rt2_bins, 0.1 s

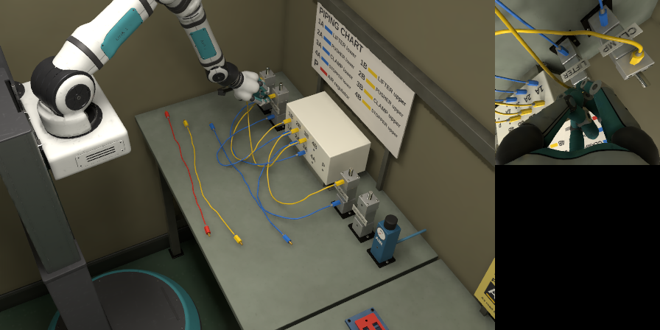R 710 136 145, 70 -5 -71, 71 -5 70, 24, tips 0 32 90, 8 0 146, -3 -11 124, 8 -14 107, -9 0 146. Base. Camera -77 -1137 1398, 34 60 -73, 87 -49 0

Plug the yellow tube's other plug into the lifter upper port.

0 128 128 128 128 128 128 206 128 128 128 128 127 128 128 128 128 128 128 128 128 127 128 128 128 128
